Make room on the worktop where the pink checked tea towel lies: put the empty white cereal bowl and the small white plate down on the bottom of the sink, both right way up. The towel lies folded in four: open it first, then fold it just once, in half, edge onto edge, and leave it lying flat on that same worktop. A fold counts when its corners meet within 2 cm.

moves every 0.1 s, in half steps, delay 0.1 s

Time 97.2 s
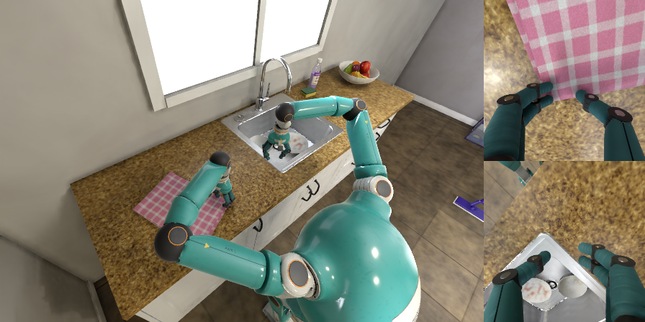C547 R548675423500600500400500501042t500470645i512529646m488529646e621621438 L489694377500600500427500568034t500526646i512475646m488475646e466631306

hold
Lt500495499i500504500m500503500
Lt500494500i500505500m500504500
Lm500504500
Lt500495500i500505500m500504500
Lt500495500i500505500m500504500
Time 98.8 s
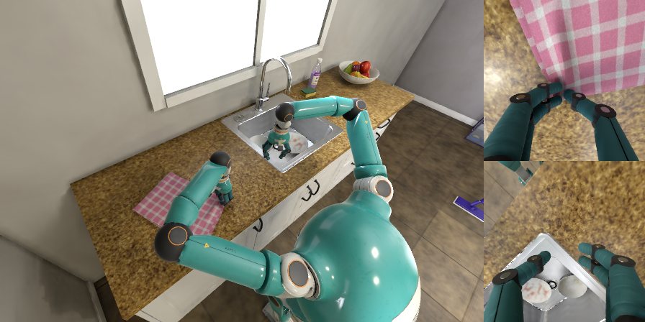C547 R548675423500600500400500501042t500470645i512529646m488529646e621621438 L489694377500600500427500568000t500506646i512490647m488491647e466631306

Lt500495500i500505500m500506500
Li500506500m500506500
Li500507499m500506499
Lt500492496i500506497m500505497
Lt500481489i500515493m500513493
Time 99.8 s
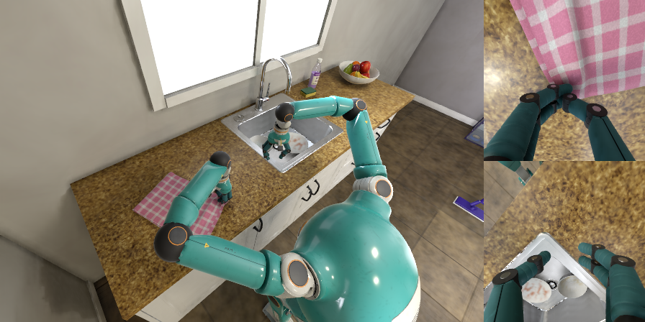C547 R548675423500600500400500501042t500470645i512529646m488529646e621621438 L489695377500600500427500568000t500493641i512504642m488500645e466631306

L500500500
hold
L500498500t500482486
L496488499t500483487
L491476498
L490464497t500484488m500516490
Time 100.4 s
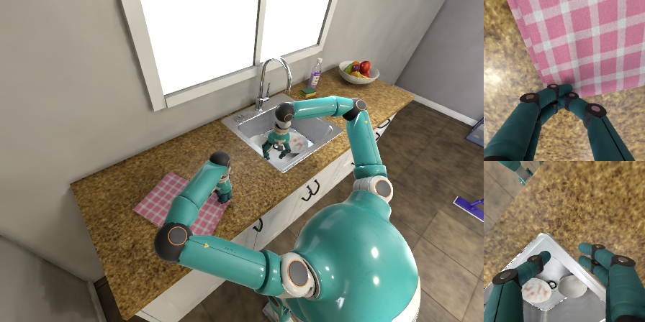C547 R548675423500600500400500501042t500470645i512529646m488529646e621621438 L489694377500600500427500568000t500492640i512504642m488502644e466631306

L488458499t500513505i500491504m500494503
L488462499
L491472498
L496484499t500510504i500492503m500493502
Lt500510504m500493503e502492497
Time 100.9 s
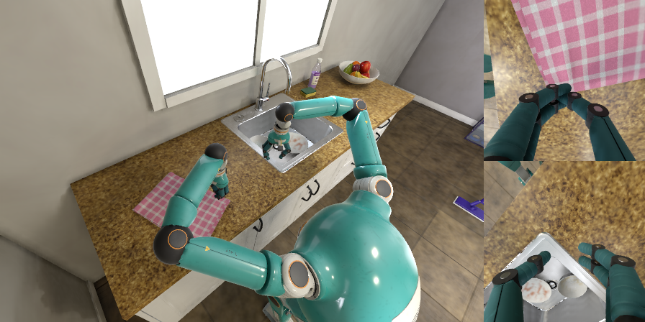C547 R548675423500600500400500501042t500470645i512529646m488529646e621621438 L486684376500600500427500568000t500496641i512502643m488502644e467628304

Li500491504m500492503
Lt500511504
Li500490504
Lt500510503i500490504
Lt500509503
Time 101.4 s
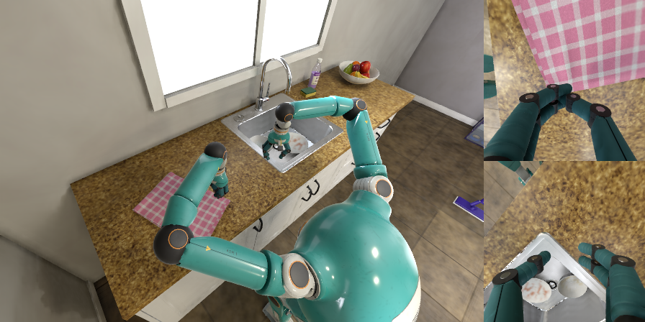C547 R548675423500600500400500501042t500470645i512529646m488529646e621621438 L486683376500600500427500568000t500497641i512503643m488502644e467627304

Lm500493503
Lt500508503i500490505m500493503
Lt500509503i500489505m500492503
L499504502500494500500t500516504i500483506m500485505
L499508502498490499500t500527504i500472506m500474505
L499512502498486499500t500528504i500467506m500467505
L500516503498482499500t500530505i500467507
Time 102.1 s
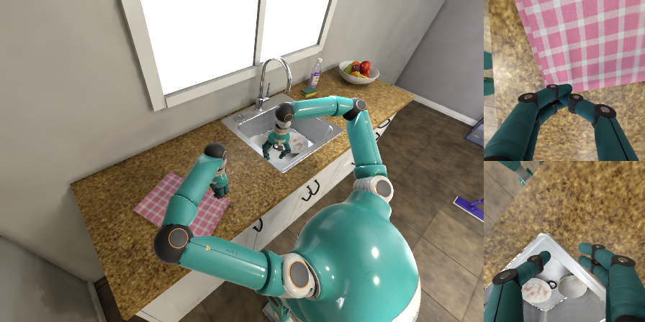C547 R548675423500600500400500501042t500470645i512529646m488529646e621621438 L486685376501600499423501564000t500506640i512497644m488493646e467628304

L500516503498482499500t500517502i500482502m500484501
L500514503500482497500t500508501i500494500m500495500
L500514503501482498500t500502500m500500499
L499516502500482500500t500500501i500501499
L499516502498488499500t500499500m500502499
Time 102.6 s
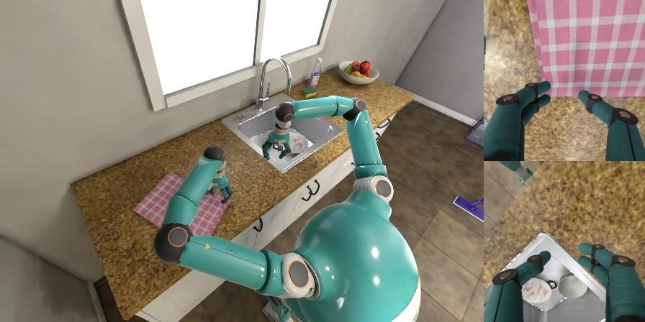C547 R548675423500600500400500501042t500470645i512529646m488529646e621621438 L486689377502600499413502550041t500530644i512471648m488471648e467629305

L500514503498492499500i500501499
L502514501t500499500
L500514500t500499501i500501500
L498514499t500499501
L500512500i500501500m500501500
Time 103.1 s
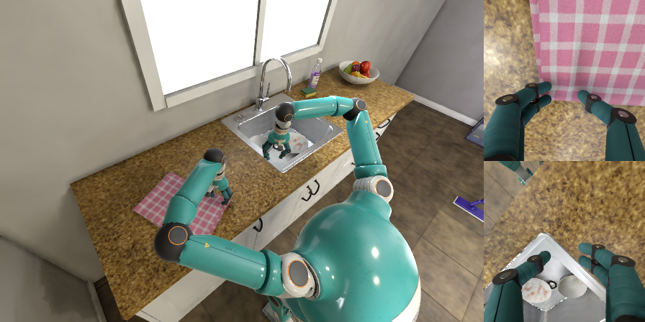C547 R548675423500600500400500501042t500470645i512529646m488529646e621621438 L486693377502600498411503545039t500529645i512473647m488472647e466630306

L500510500t500498500m500502499
L500508500
Lt500499500i500501500
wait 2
Lt500496500i500505500m500504500
Lt500495500
Li500505500m500505500
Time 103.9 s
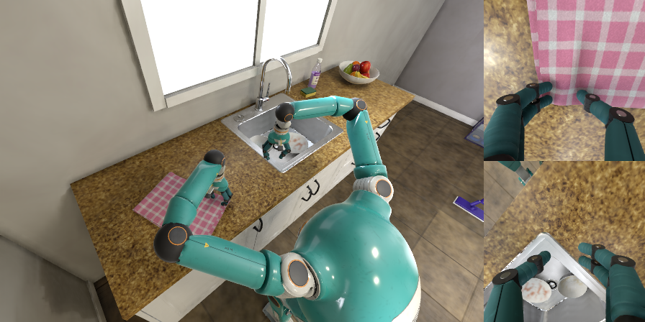C547 R548675423500600500400500501042t500470645i512529646m488529646e621621438 L486694377503600499411503545034t500526645i512475647m488475646e466631306

Lt500495500i500505500m500504500
Lt500495500i500505500m500504500
Lt500495500i500505500m500505500
Lt500495500i500506500
Lt500494500i500506500m500505500
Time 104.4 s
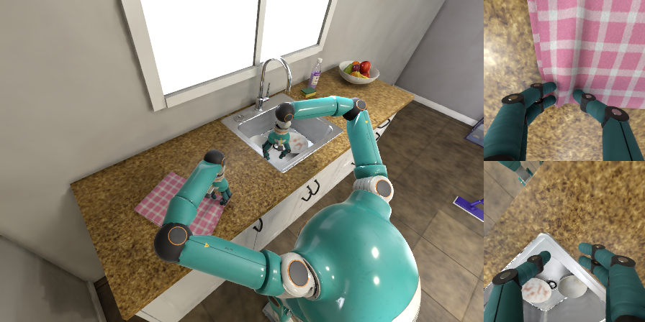C547 R548675423500600500400500501042t500470645i512529646m488529646e621621438 L486694377503600499411503545023t500521646i512480647m488481646e466631306

Lt500494500i500506500m500505500
Lt500494499i500506499
Lt500494499i500507499m500505500
Lt500494499i500507499m500505500
Lt500494500m500506500
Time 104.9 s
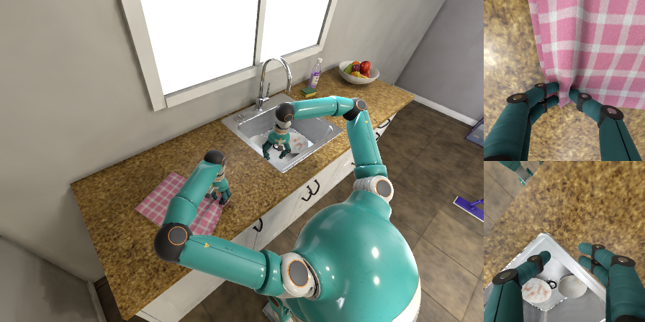C547 R548675423500600500400500501042t500470645i512529646m488529646e621621438 L486694377503600499411503545013t500516646i512485647m488485647e466631306

Lt500499499i500506499m500506499
Lt500497499i500503499m500503499
Lt500486494i500511496m500511496
Lt500474488i500518492m500519492
Lt500468482i500524488m500525488
Lm500519490
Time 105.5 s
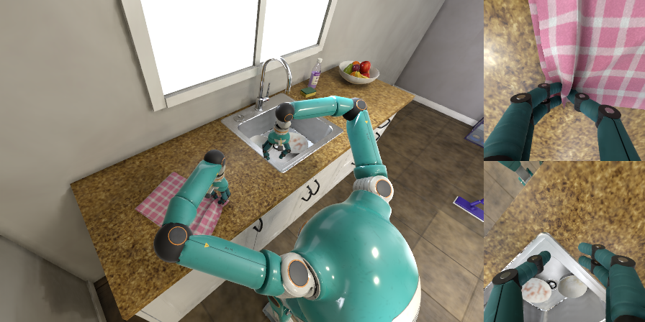C547 R548675423500600500400500501042t500470645i512529646m488529646e621621438 L486695377503600499411503545001t500509644i512490646m488492645e466631306

hold
Lt500475485
hold
hold
hold
hold
L500504500
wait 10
L497490498502500501500
L494478495
L489464494500500503500
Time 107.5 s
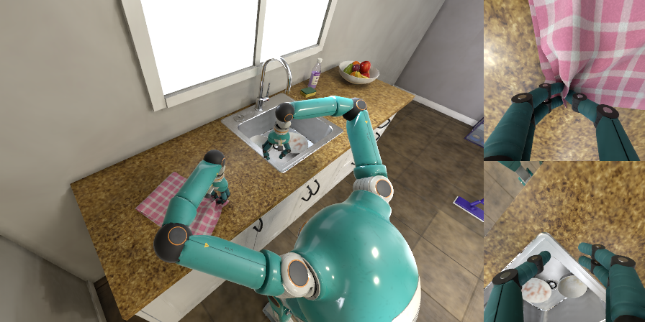C547 R548675423500600500400500501042t500470645i512529646m488529646e621621438 L485694377502600499411502545000t500508644i512492646m488492645e466631306

L489456494500500503500e507480488
L491458496
L491468496502500501500
L495484496
hold
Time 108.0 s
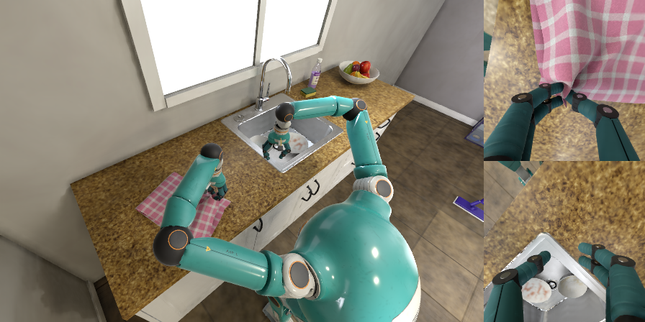C547 R548675423500600500400500501042t500470645i512529646m488529646e621621438 L483684376500600500411500545000t500508644i512492646m488492645e467627303

hold
hold
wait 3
R495500496500502500500t500503500i500497500m500497500 L486486492500510500500
R489500491500506500500t500507498i500495499m500495499 L468472483500520500500
R483500487500508500500t500502500i500497500m500497500 L454462475500528500500
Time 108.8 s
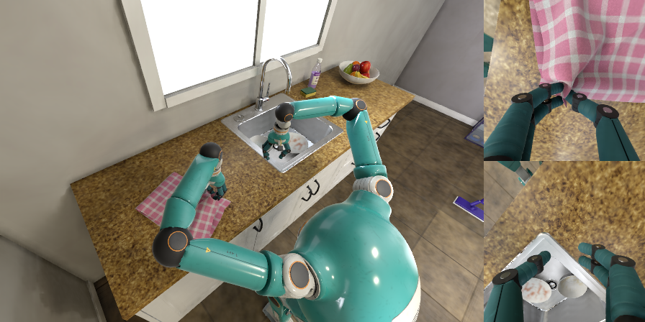C547 R547675422500600500400500503040t500471645i512528646m488528646e620621438 L480681374500600500413500550000t500508644i512492646m488492645e467627300

R479500481500508500500t500508498i500494499m500494499 L446458469500532500500
R476500479500508500500t500515495i500488497m500488497e476488489 L444458467500536500500
R471502475500510500500t500498501i500501501m500501501 L444462467499536502500
R455504463500514500500m500504501 L446466469500534503500
R439506448500518500500 L450474470500534500500
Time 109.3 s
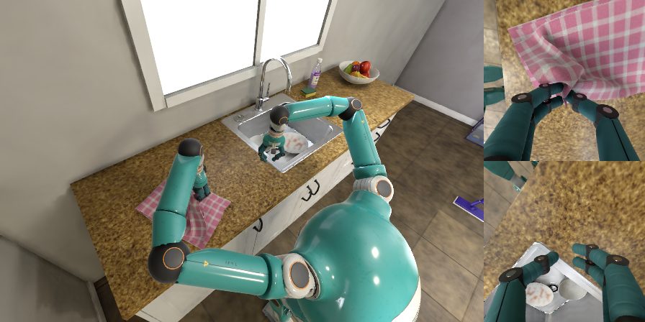C547 R541675417500600500401500510019t500483642i512519645m488519645e614619435 L467671366500600500431500572000t500508644i512491646m488492645e466628294

R427506437500520500500e422490463 L450480470500534500500
R423508433500522500500e418490455 L450482470500534500500
R423508436500520500500e421496452 L453482469500534500500
R424508434499520502500e422500448 L455482470499536502500
R423508433499520502500e424504442 L453484469500536503500
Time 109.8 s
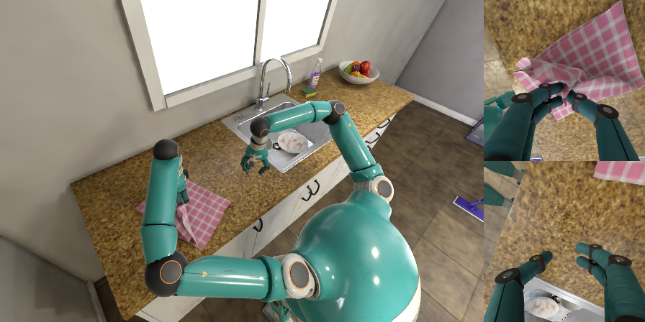C547 R522677401501600500404501529035t500473645i512526647m488526646e592617425 L454665358501600500457500590000t500508644i512491646m488492645e466629288

R423508436502520501500 L453484469502534501500
R429512441502516501500 L462486474500528500500
R436518446499510502500 L473490482500520500500
R441526452499506502500 L486496492499512502500m500519490
R447530457
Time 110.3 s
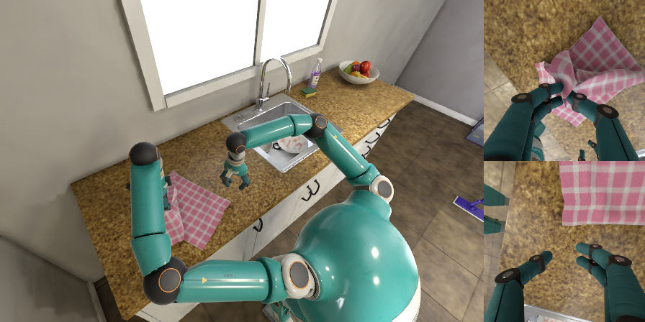C547 R500681382501600500410501544036t500473645i512526647m488526646e569623405 L442661350501600500485500599000t500508644i512491646m488492645e466630285

R457526464e464520455
R468520473
R483510487
L500500500
hold
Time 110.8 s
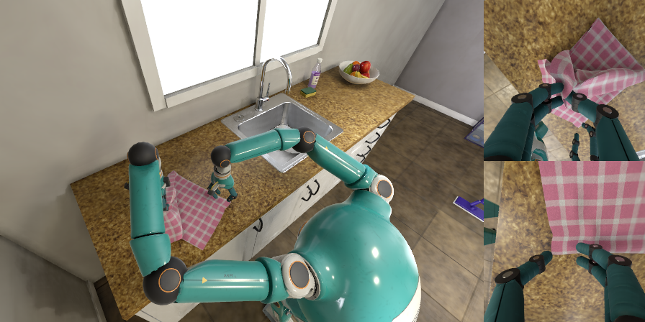C547 R491687375500600500411500545036t500473645i512526647m488526646e563627397 L442661350500600500486500599000t500508644i512491646m488492645e466630285

hold
hold
hold
hold
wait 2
R498514499502500501500
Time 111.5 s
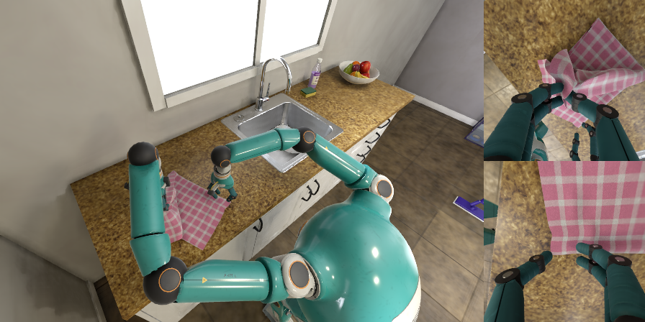C547 R491686375500600500411500545036t500473645i512526647m488526646e563627397 L442661350500600500486500599000t500508644i512491646m488492645e466630285

R497526500502498504500
R497532500
R499530502500498503500
R498526499
R500518500
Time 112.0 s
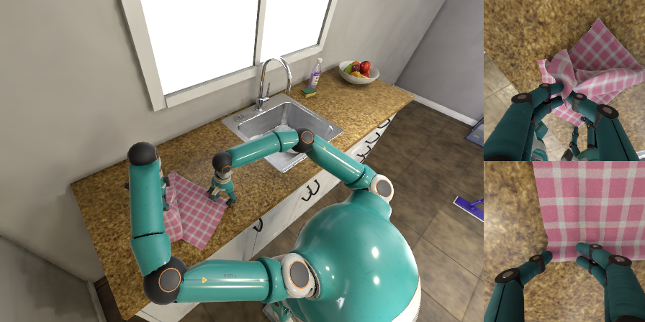C547 R491694375498600501410497543036t500473645i512526647m488526646e563630400 L442661350500600500486500599000t500508644i512491646m488492645e466630285

R500512500
R500508500
hold
hold
R499506502
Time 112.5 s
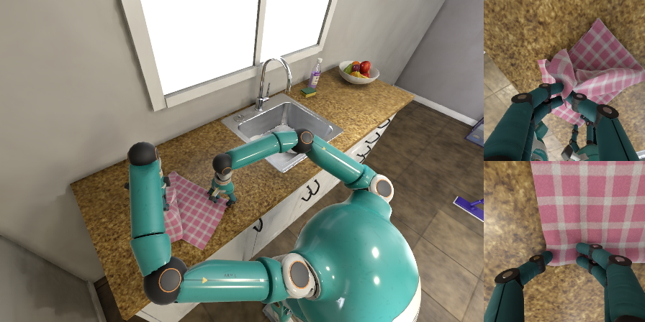C547 R491695375497600501410497543035t500474645i512526647m488526646e562630400 L442661350500600500486500599000t500508644i512491646m488492645e466630285

R499504502
Rt500499501
R500504500
Rt500499501
hold
Rt500503500i500495499m500496500
Rt500505500i500494500
Rm500496500
Rt500505500i500495500m500496500
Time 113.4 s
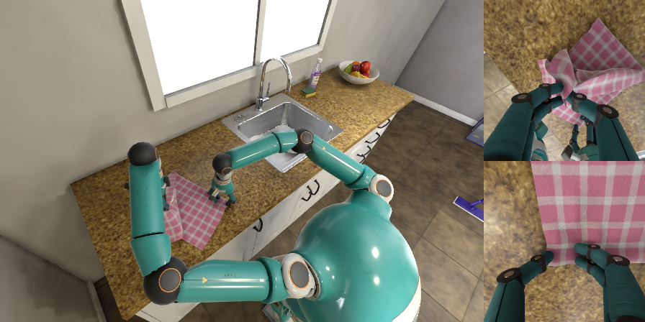C547 R491695375498600501410498543029t500476645i512522647m488523646e562630400 L442661350500600500486500599000t500508644i512491646m488492645e466630285

Rt500505500i500495500m500496500
Rt500505500i500495500m500496500
Rt500504500i500495500m500496500
Rt500504500i500495500m500496500
Rt500504500i500494500m500496500
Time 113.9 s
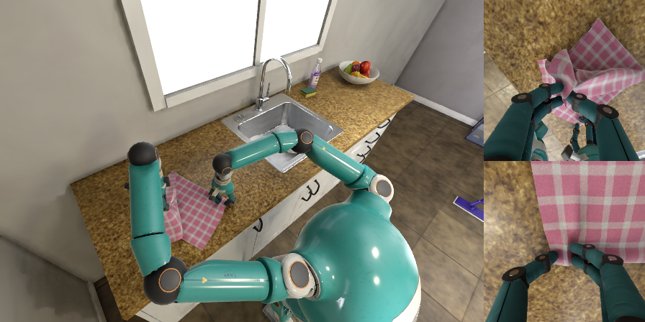C547 R491695375498600501410497543017t500482645i512516647m488518646e562630400 L442661350500600500486500599000t500508644i512491646m488492645e466630285

Rt500504500i500494500m500496500
Rt500504500i500494499m500496500
Rt500504500i500494499m500496500
Rt500504500i500494499m500496500
Rt500504500i500495500m500496500
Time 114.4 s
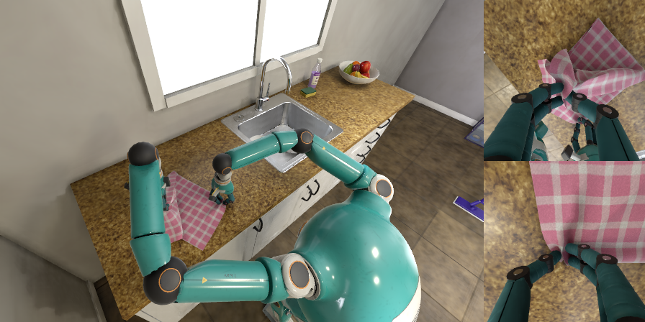C547 R491695375497600501410497543006t500487645i512509646m488512646e563630400 L442661350500600500486500599000t500508644i512491646m488492645e466630285

Rt500504500i500495500m500495500
Rt500505500i500495500m500495500
Rt500505500i500494500m500495500
Rt500500499i500493500m500494500
Rt500500499i500498499m500493499
Rm500493499
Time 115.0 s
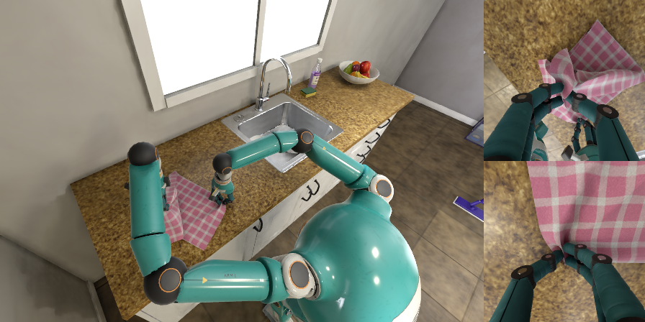C547 R491695375497600501410497543001t500489647i512506648m488508648e563630400 L442661350500600500486500599000t500508644i512491646m488492645e466630285

R501506498501500498500t500508497i500493497m500495498
R501506498t500519492i500484493m500488494
Rt500528485i500476488m500480489
Rt500530482i500474486m500478487
Ri500475486
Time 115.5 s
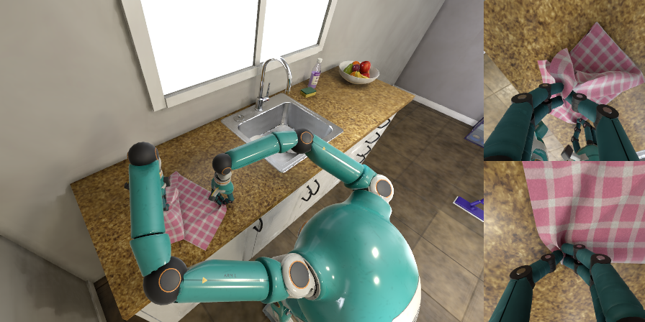C547 R491695375497600501410497544000t500490646i512504647m488504647e562630400 L442661350500600500486500599000t500508644i512491646m488492645e466630285

hold
hold
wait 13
R503496502
R505484504
R504468505t500528483
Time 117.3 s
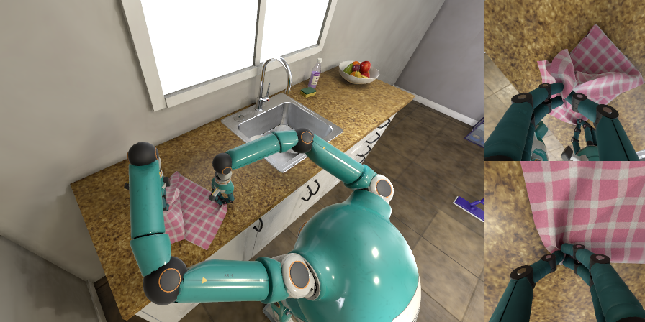C547 R491693376498600501410497544000t500491645i512503647m488504646e563629400 L442661350500600500486500599000t500508644i512491646m488492645e466630285

R505460504e509478494
R506464505e509478494 Le504494495
R505472504
R503484502
hold
